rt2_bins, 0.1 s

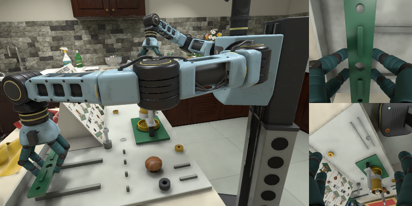R 436 -200 250, 3 25 -97, -99 13 0, 112, tips 18 -66 131, 19 66 131, -19 66 131, -19 -66 131. L 597 414 65, 0 0 -100, -92 -39 0, 30, tips 19 22 131, 19 -24 131, -19 -24 131, -19 23 131. Base. Camera 229 754 377, 19 -92 -34, -98 -18 -4

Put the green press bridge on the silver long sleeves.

0 128 128 128 128 128 128 0 128 128 128 128 128 128 128 128 128 128 128 128 122 126 135 128 128 128 221 128 128 128 128 128 128 128 128 128 128 128 128 128 128 128
